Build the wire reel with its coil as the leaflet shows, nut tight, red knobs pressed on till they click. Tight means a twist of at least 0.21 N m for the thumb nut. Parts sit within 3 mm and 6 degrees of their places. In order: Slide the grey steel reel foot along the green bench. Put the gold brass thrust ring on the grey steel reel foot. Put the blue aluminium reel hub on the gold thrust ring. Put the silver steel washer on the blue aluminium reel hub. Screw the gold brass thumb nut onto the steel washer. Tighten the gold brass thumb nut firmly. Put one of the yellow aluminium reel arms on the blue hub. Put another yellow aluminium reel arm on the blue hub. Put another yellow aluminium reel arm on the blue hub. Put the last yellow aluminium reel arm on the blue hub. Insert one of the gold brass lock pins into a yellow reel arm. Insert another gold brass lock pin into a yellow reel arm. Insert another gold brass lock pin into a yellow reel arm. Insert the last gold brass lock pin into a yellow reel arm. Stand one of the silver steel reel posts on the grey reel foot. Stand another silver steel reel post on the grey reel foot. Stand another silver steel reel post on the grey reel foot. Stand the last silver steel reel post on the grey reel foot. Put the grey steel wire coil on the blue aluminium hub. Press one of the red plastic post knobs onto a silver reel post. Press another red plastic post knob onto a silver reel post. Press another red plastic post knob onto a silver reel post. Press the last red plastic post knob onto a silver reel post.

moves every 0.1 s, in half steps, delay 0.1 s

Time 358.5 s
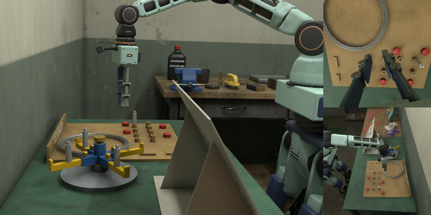C512 R470561572498600499459500591030e552464596

R517506574501494498500
R517506574501494498500
R518506572501496498500
R516506571501496498500e519512532
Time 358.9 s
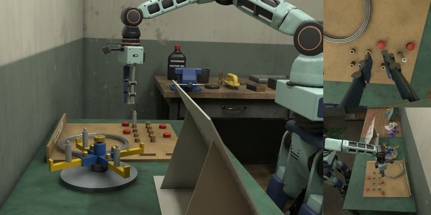C512 R474563587499600499456500590027e557465603

R515510567501494498500
R512516557
R509524548503498499504
R505526534
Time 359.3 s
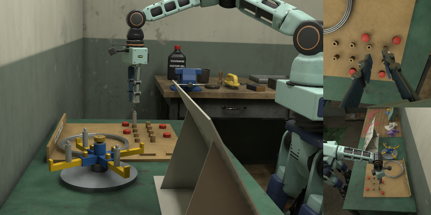C512 R477565602500600499453501588027e561467609

R504524527
R502520520500500500497
R500516513
R500508506
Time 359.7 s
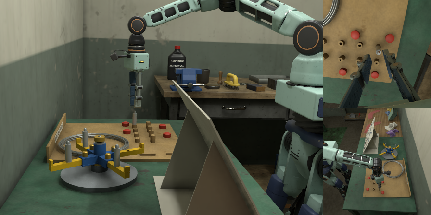C512 R478570608500600500452500588029e561470611

hold
hold
hold
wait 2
R500504500
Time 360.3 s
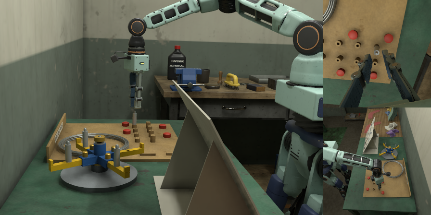C512 R478571609500600500452500588028e561471611

R498508499
R498512499
R498516499500500500503
R501522498500500500503
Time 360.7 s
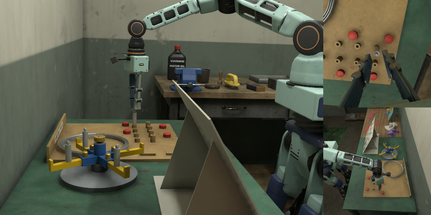C512 R478573609500600500452500588028e560472611

R501526498500500500503
R500526500500500500495e498516506
R500524500
R500522500
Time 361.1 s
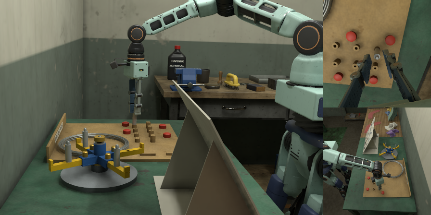C512 R478578608500600500452500588030e559475612

R498518499
R498514499
R499510497
hold
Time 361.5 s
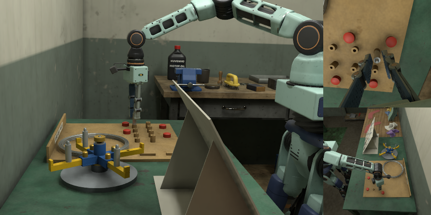C512 R478582608501600500452500588026e558477612

R500502500500500500503
R500500500500500500481
R500500500
hold
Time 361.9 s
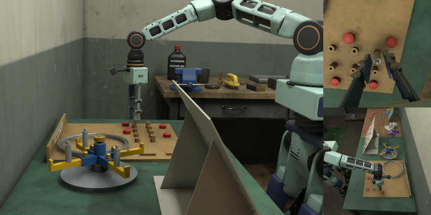C512 R478583608501600500452500588029e558477612

hold
hold
hold
hold
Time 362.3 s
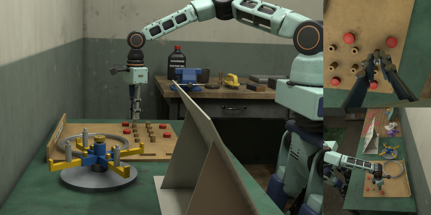C512 R478583608501600500452500588014e558477612

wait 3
R500492500
R500486500
R500478500
R501472498
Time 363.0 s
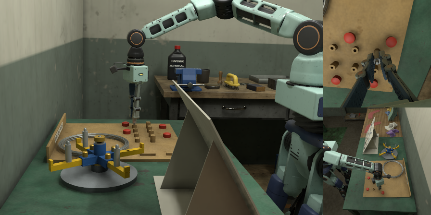C512 R478581608500600500452500588014e558477612

R501468490
R500468481
R501472466e503482492
R499472453
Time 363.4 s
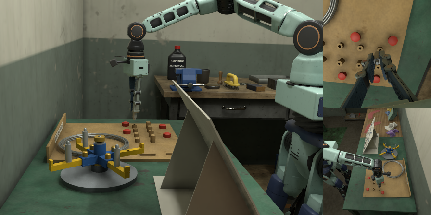C512 R478574605500600500452500588014e559472611

R501474443
R498474438
R499474434
R500474432e495480477
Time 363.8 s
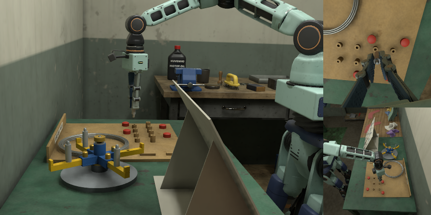C512 R478568593500600500452500588014e559467607

R501474435
R501474435
R499476434
R499480434e489486475
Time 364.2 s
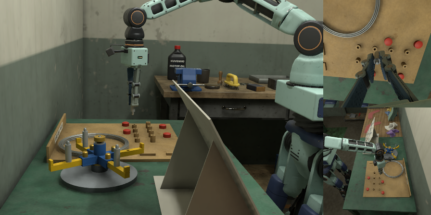C512 R478563578500600500452500588014e557462601

R499484434
R500490432
R501496430
R501498429e484498471
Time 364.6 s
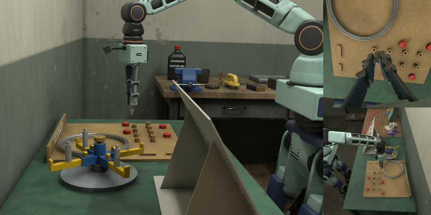C512 R478560563501600500452500588014e555459595

R502500433
R503500431
R503500431
R501500430e483502469
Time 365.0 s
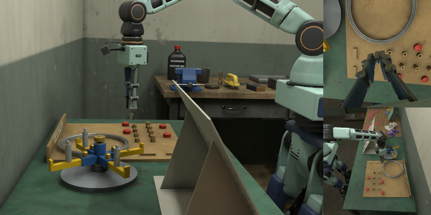C512 R478560548501600500452500588014e551459588

R503500431
R503500429
R503500431
R503498431499500502500e485506463
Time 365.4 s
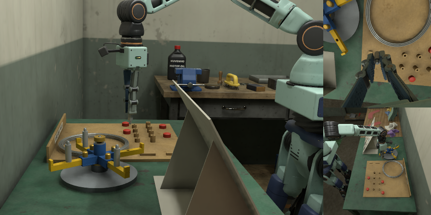C512 R479560533501600500452500588014e547459580

R503500431
R503500429
R503500429
R503500431e483512458
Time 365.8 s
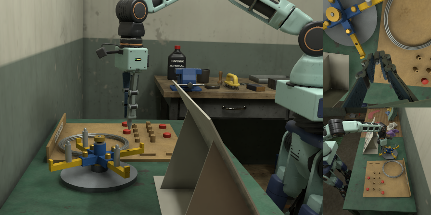C512 R479560518500600500452500588014e544460572

R502502437
R502508446
R500518462
R500524477
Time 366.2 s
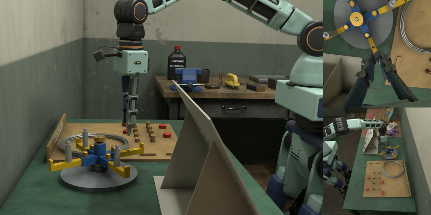C512 R480561505500600500452500588014e541463563

R499528489
R501528496
R500524500
R500516500
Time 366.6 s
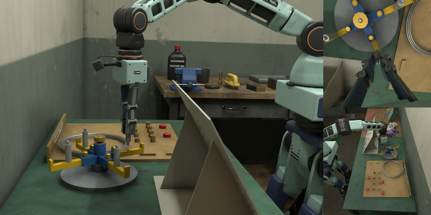C512 R480567503500600500452500588014e539466560

R500508500
hold
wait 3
R502500501
R502502501
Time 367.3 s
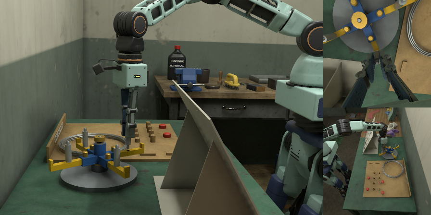C512 R480569503500600500452500588014e539467560

R499504502
R499504502
R500504500
R500504500
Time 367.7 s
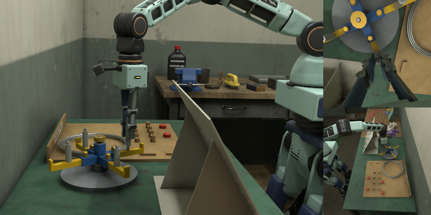C512 R480570503500600500452500588014e538467560

R501504498
R500504500
R500504500
R500504500
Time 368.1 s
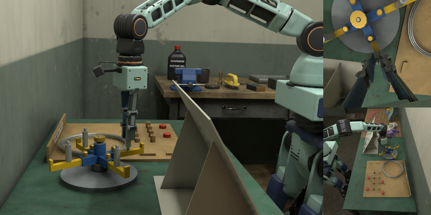C512 R480571503500600500452500588014e538467560

R500506500e496510505
R500506500
R500506500
R500506500
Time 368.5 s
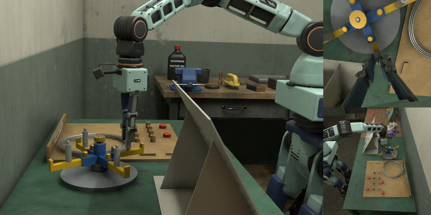C512 R480572503500600500452500588014e538469561

R500506500
R500506500
R500508500
R500510500
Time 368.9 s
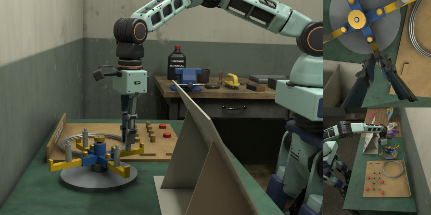C512 R480573503500600500452500588014e537469561

hold
hold
R500508500501500498500
hold
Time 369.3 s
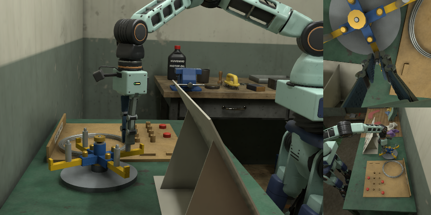C512 R480574503499600500452500588014e537470561

R502506501
R502502501500500500514
R502500501500500500503
R500496500501500498510
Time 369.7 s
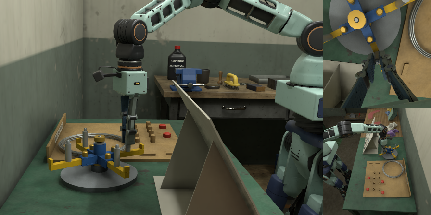C512 R480574503500600500452500588015e537470561

hold
hold
hold
hold
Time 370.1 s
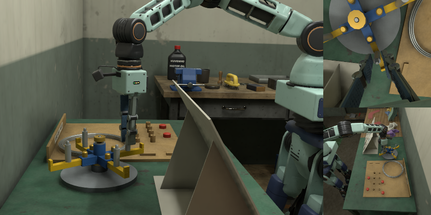C512 R480573503501600500452500588025e537470560

hold
R500492500
R502484501
R502474501
R499468502
R496464507499504502500
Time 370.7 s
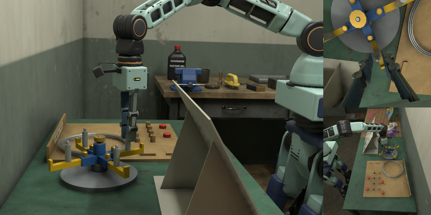C512 R480570503501600500452500588025e538468561

R492468516499506502505
R488478536500512500500
R479488554501516498500
R476496564501520498500e502504532
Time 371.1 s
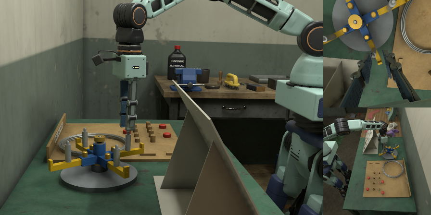C512 R478563507500600500457500590030e540464563

R473500567500520500500
R473502567500520500500
R473502565500522500500
R475504566500522500500
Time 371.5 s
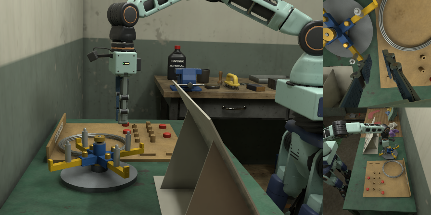C512 R473563521500600500471500596030e541465569

R475504566502520501500
R473508567502518501500e500514523
R473510565500516500500
R475514567500516500500
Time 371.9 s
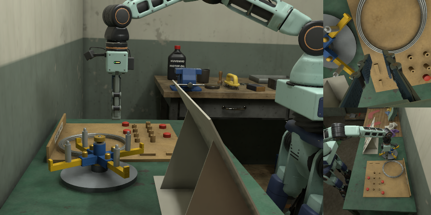C512 R468564534500600500485500599030e541466574

R475514566502516501500
R476516564502514501500
R476516564500514500505
R475516567499514502500e497530522
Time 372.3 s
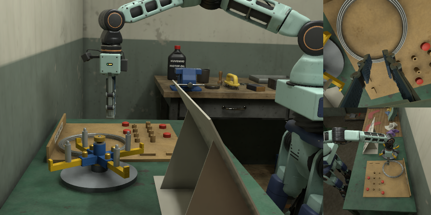C512 R462567550500600500498500600030e540471578

R475516566499514502500
R476518564502514501497
R477518560502514501500
R482524547500510500500
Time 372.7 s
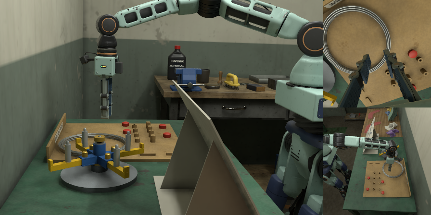C512 R456571564500600500509500600035e539477582

R488530536500506500500
R493534521502504501500
R496532511
R499526508
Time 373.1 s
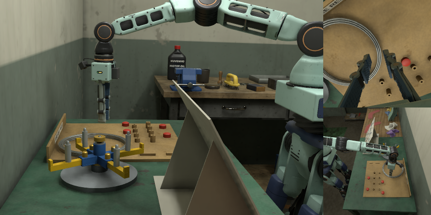C512 R453577572501600500514500599032e538484582

R500518506
hold
R500504500
hold
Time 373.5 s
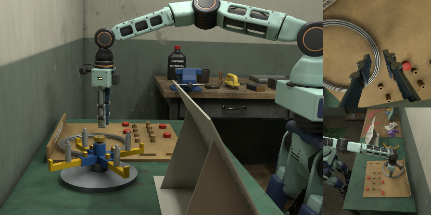C512 R453581573500600500514500599032e537486583

R500500500
hold
R500502500
R500506500
R500512500
R500514500500500500503
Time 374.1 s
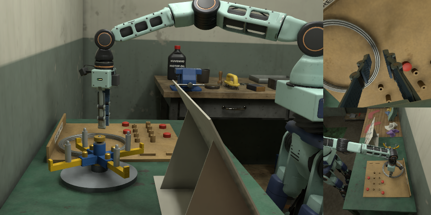C512 R453582573500600500515500599032e537487582

R498518499500500500503
R499522497500500500496
R499524497
R501522498
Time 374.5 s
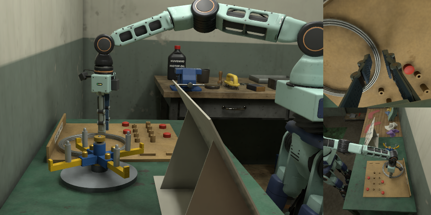C512 R453586573500600500515500599029e536489582

R501518498
R500514500
R500512500
R500508500
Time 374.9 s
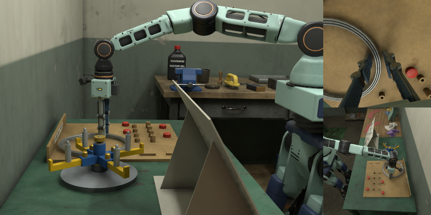C512 R453590573500600500515500599029e536491582

R500504500
hold
R500500500500500500471
hold
hold
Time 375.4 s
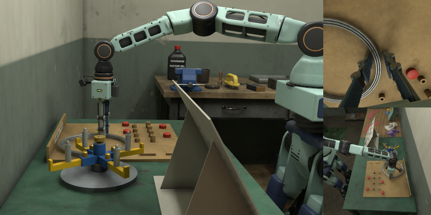C512 R453591573500600500515500599029e536492582

hold
R500500500
hold
hold
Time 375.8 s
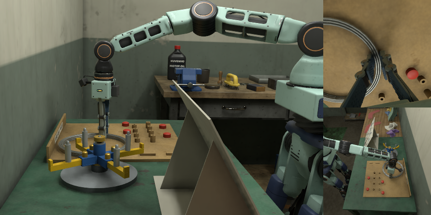C512 R453591573500600500514500599015e536492582

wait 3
R500498500
R500496500e504500508
R501494503
R501490504
R502486507
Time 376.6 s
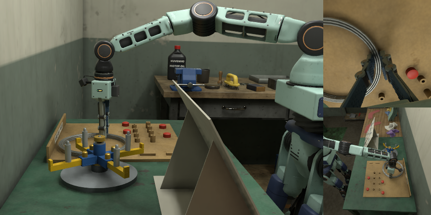C512 R453591573500600500514500599015e536492582

R502482507
R504480508497500501500
R504480506
R504478506
